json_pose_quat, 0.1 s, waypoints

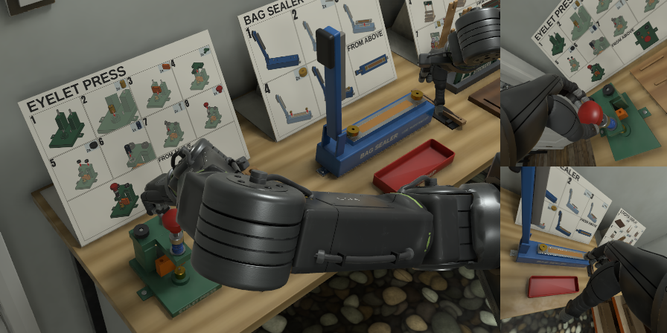R 466 89 279, 0 0 -100, 100 0 0, 81, tips 13 -10 103, 18 89 104, 3 89 105, -11 90 102, -24 88 86. L 270 556 182, 0 1 -100, -71 -70 0, 34, tips 12 -14 104, 19 -62 105, 5 -60 105, -8 -36 47, -18 -35 43. Base. Camera -425 475 939, 73 -5 -68, -5 -100 1
{"right": {"position": [0.466, 0.089, 0.279], "rotation": [0.000, -0.708, -0.707, 0.001], "gripper": 0.081, "thumb": [0.013, -0.010, 0.103], "index": [0.018, 0.089, 0.104], "middle": [0.003, 0.089, 0.105], "ring": [-0.011, 0.090, 0.102], "little": [-0.024, 0.088, 0.086]}, "left": {"position": [0.270, 0.556, 0.182], "rotation": [0.002, -0.923, 0.386, 0.003], "gripper": 0.034, "thumb": [0.012, -0.014, 0.104], "index": [0.019, -0.062, 0.105], "middle": [0.005, -0.060, 0.105], "ring": [-0.008, -0.036, 0.047], "little": [-0.018, -0.035, 0.043]}, "base": [0.000, 0.000, 0.000]}

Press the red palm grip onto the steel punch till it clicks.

{"right": {"rotation": [0.000, -0.708, -0.707, 0.000]}, "left": {"position": [0.269, 0.556, 0.181], "rotation": [0.002, -0.923, 0.386, 0.000], "gripper": 0.019, "thumb": [0.015, -0.047, 0.093], "index": [0.018, -0.045, 0.100], "middle": [0.004, -0.045, 0.099], "ring": [-0.009, -0.037, 0.047]}, "base": [0.000, 0.001, -0.001]}
